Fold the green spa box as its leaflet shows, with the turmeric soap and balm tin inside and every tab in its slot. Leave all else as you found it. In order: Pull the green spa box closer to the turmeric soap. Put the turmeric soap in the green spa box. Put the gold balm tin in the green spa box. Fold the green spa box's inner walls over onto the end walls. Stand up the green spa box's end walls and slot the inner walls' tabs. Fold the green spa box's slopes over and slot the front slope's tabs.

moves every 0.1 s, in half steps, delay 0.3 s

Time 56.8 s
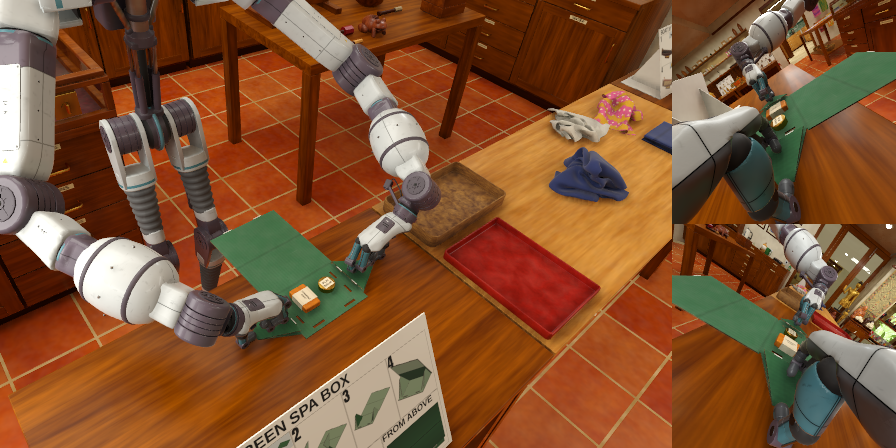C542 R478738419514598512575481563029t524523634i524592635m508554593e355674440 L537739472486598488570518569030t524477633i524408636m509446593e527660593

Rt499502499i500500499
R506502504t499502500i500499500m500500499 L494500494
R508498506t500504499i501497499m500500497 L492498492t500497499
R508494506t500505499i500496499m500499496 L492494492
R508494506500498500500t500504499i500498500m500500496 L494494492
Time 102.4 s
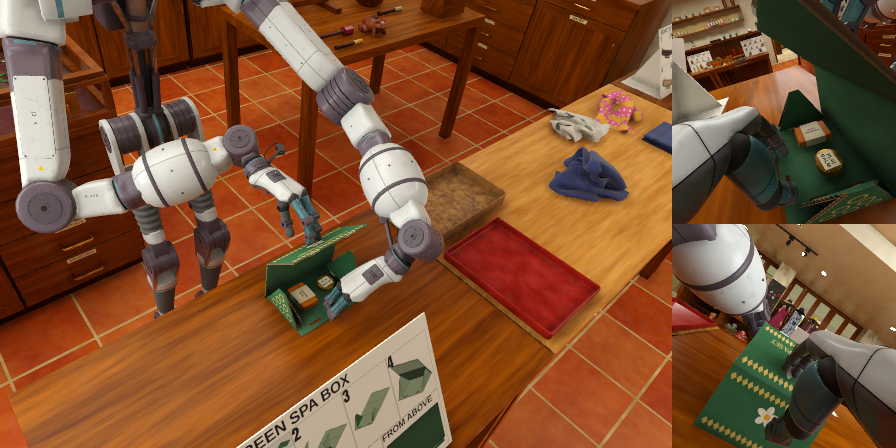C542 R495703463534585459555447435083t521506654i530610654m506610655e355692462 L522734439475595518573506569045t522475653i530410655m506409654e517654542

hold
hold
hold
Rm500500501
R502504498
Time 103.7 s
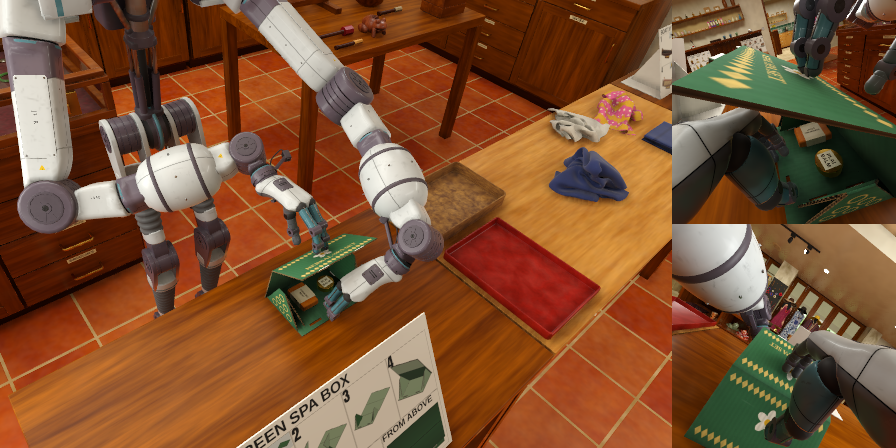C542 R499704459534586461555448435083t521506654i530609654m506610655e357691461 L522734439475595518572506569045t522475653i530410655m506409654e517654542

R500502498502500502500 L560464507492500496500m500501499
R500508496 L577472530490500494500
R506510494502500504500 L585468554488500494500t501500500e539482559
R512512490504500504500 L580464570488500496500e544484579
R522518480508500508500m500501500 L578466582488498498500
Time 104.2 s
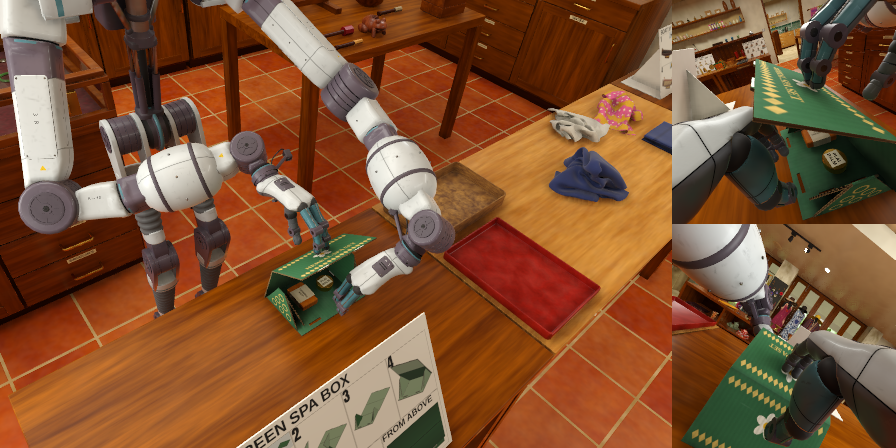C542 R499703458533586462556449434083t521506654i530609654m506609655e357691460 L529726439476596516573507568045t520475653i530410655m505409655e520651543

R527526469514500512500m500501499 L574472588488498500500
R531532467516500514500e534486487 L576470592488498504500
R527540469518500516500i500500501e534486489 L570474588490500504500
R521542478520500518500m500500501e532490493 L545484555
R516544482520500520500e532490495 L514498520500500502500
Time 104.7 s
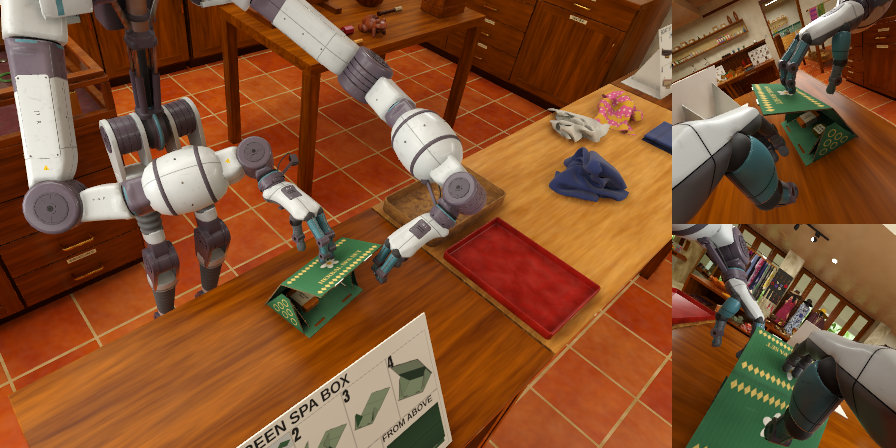C542 R503706454528590467558456432083t521506654i530609654m506610654e361689459 L551716457480598504572512568045t521475653i530410655m505409655e531647564

R516550482522500520500m500499501e532492497
R514548480522500517500e530492497
R506538490518500516500m500496501e522494498
R500526500514500512500m500496501
R496518506512500508500
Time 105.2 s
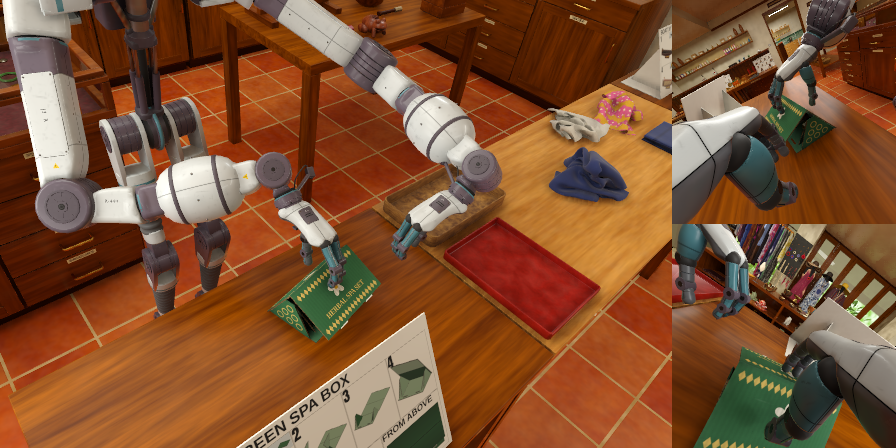C542 R508717448514598483563478426084t521506654i530610655m506613654e370686457 L561712469478598499572517568045t521475653i530410655m505409654e534646573

R494516506510502506500m500497500
R492518506
R492516506502500502500t500503500i500499500 L500504500
R494512504t500505500i500497500
hold
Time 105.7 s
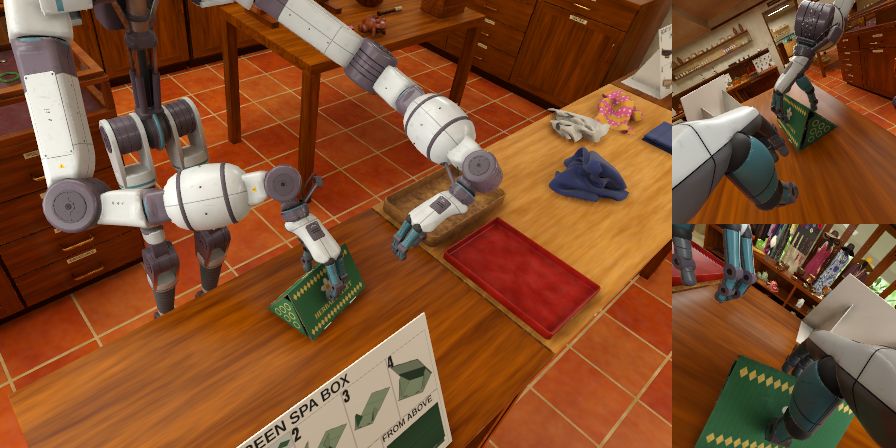C542 R508723448504600495565494424083t521506654i530610655m506610655e374685457 L561712468478598499572517568045t521475653i530410655m505409654e534646573

R498508502t500503500m500497500
Rt500503500
Rm500497500
Ri500499500
L500502500
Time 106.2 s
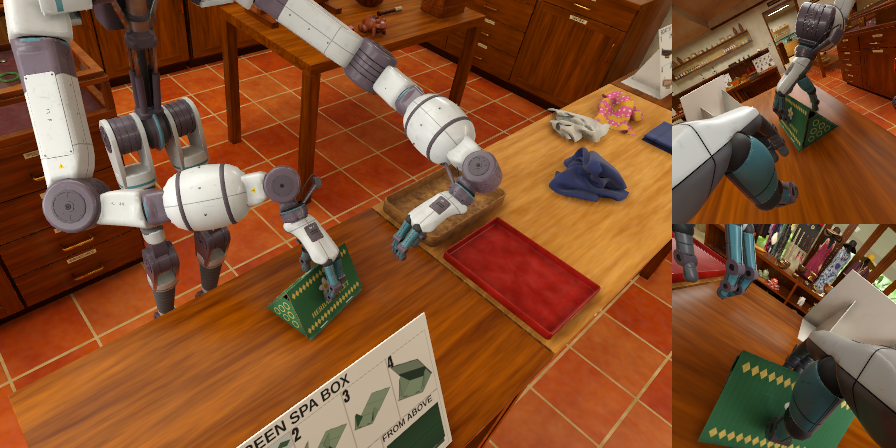C542 R507725449504600496565494424082t521507653i530608655m506611655e373686457 L561712469478598499572517568045t521475653i530410655m505409654e534646573

Rt500502500i500501500m500498500 L500504500
Rt500501500
Rt500499500
Ri500501500
hold
R498504500t500505500i500498500m500497500
R496500502
R496496502t500506500i500497500m500496500
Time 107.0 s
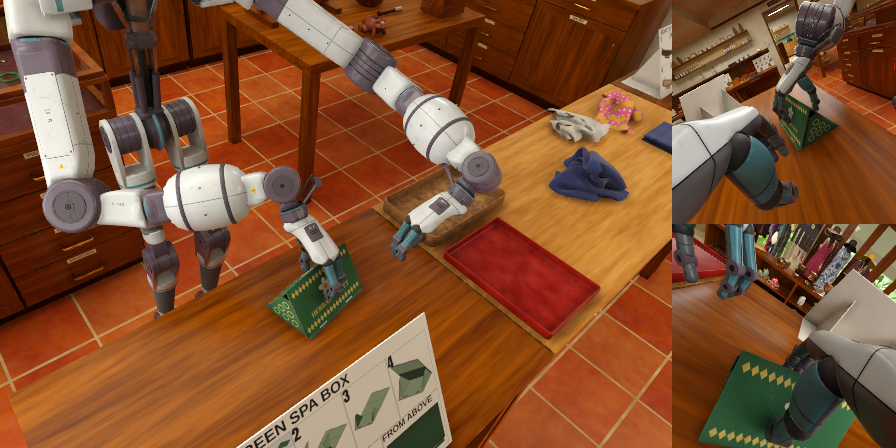C542 R507725449504600496565495424084t521505653i530609655m506611654e373686458 L561713469478598499572517568045t521475653i530410655m505409654e534646573

R496494502i500497500m500495500
R496494502t500505500i500497500m500495500
Ri500497500m500495500
R498502500t500505500m500495500
Rt500506500i500497500m500495500
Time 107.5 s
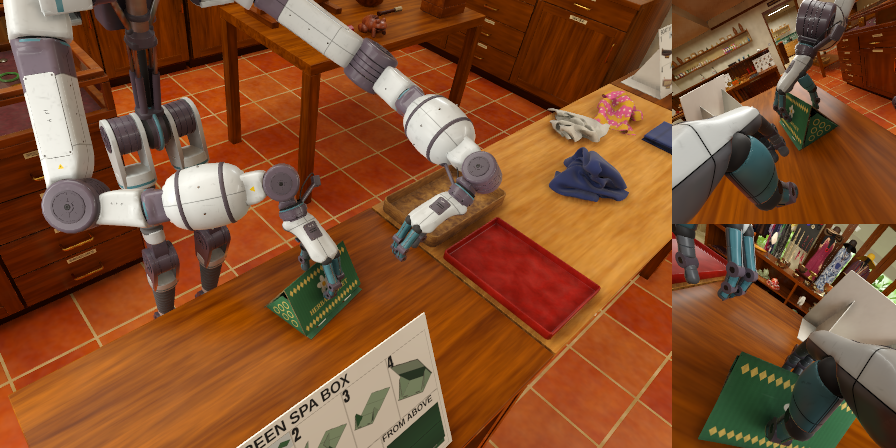C542 R507724449504600496565495424079t521508653i530606655m506609654e373686457 L561712468478598499572517568045t521475653i530410655m505409654e534646573

R500504500
R500508500
R500512500
R502514498
R502514498
hold
R500512498
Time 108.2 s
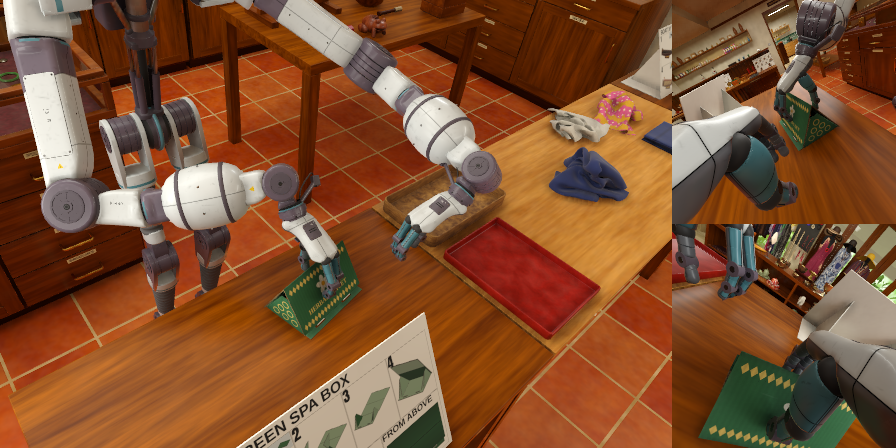C542 R506724450503600496565495424075t521510653i530604655m506608654e373686458 L561712469478598499572517568045t521475653i530410655m505409654e534646573

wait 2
R502462496t501503500i500499500m500498500e506488486
R498414490t500501500i500500501m500499500e509478474
R479396474t500497500i500502500m500502500e493472464
R453414463t500493500i500507500m500506500e467474461
R431434448t500491500i500510499m500509500e445478455
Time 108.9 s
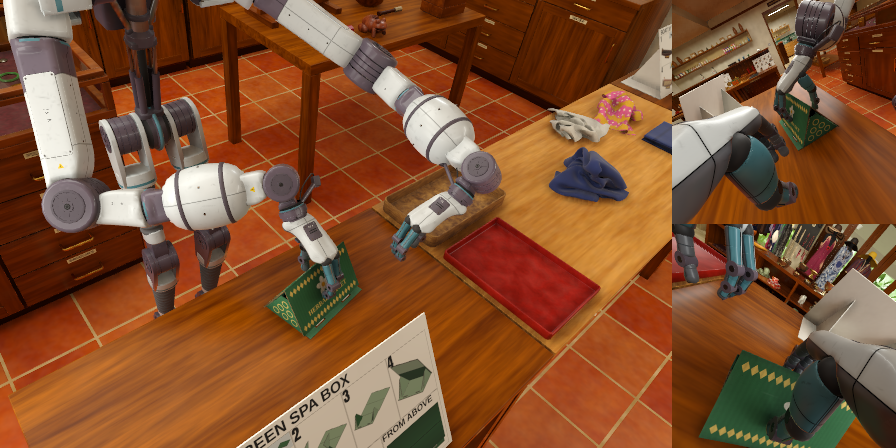C542 R506723449503600497565496424072t521511653i530603655m506606654e373685457 L561713469478598500572516568045t521475653i530410655m505409654e534646573

R422440434t500490500i500512499m500511500e433476454
R420448430t500489500i500511500m500511500e429474456
R422448430t501489500i500510500m500511500e427470460
R418452434t501489500i500511500m500511500e423468462
R421456442t501490499i500506500m500509500e425470468
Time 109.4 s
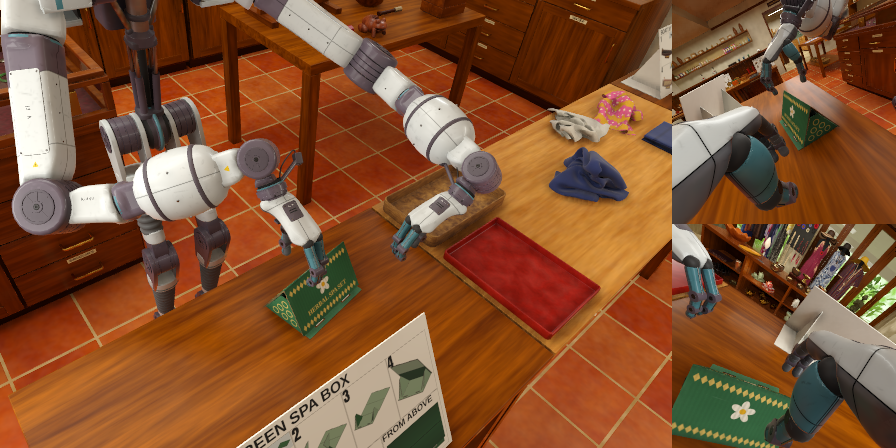C542 R493701438504600496565495424090t521503653i530613655m506614654e363679446 L561713469478598500572517568045t521475653i530410655m505409654e534646573

R449474465t500494499i500506499e454480481
hold
R502502500
hold
hold
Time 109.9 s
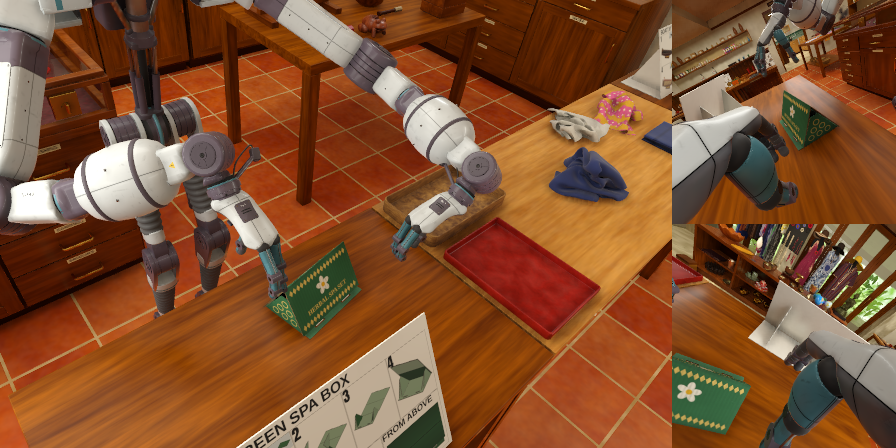C542 R474689423504600496565494424119t522487652i530628654m505630654e345672438 L561712468478598499572516568045t521475653i530410655m505409654e534646573

hold
R496498500
R496498502
hold
hold
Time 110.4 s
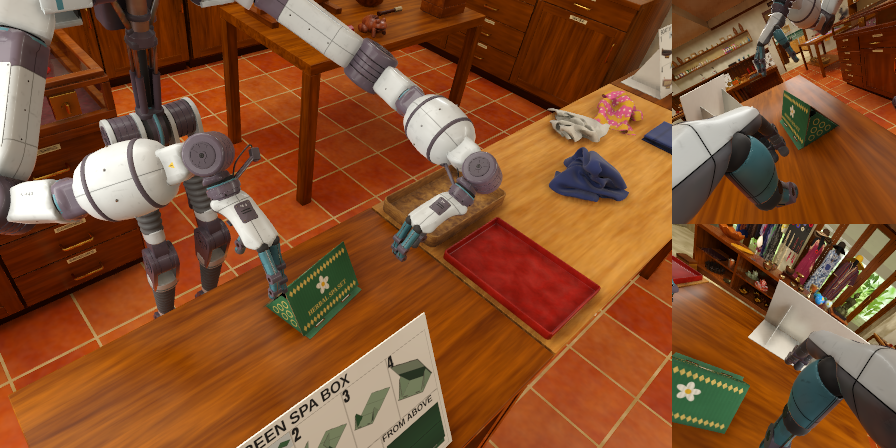C542 R474689423504600496565495424119t521486652i530629654m505630654e345672438 L561713469478598499572517568045t521475653i530410655m505409654e534646573

hold
hold
hold
R500500500
hold
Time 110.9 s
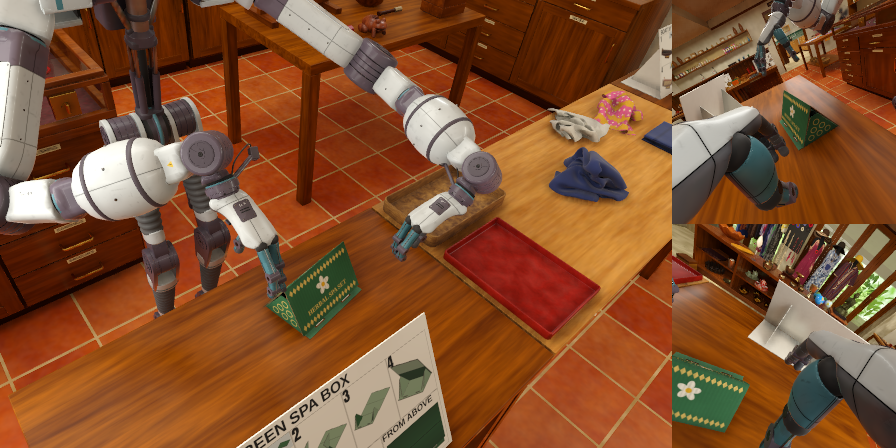C542 R474689423503600496565495424119t521486652i530630654m505630654e345672438 L561713469478598499572517568045t521475653i530410655m505409654e534646573

hold
hold
hold
hold
hold
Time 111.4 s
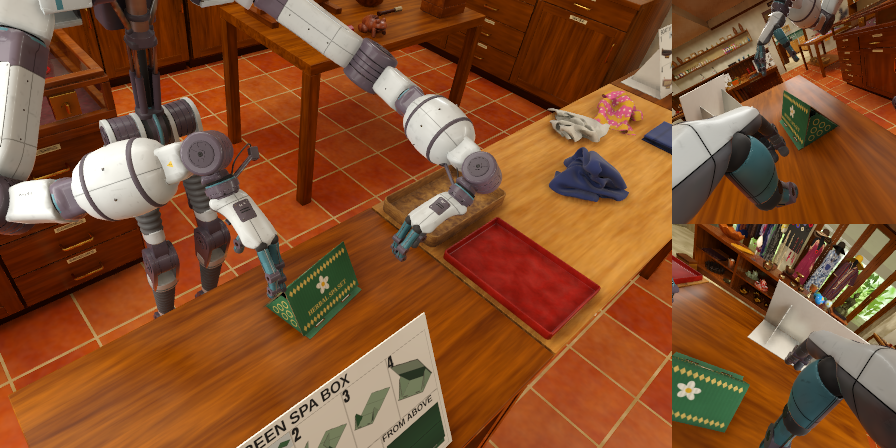C542 R474689423503600496565495424119t521486652i530630654m505630654e345672438 L561713469478598499572517568045t521475653i530410655m505409654e533646573

done
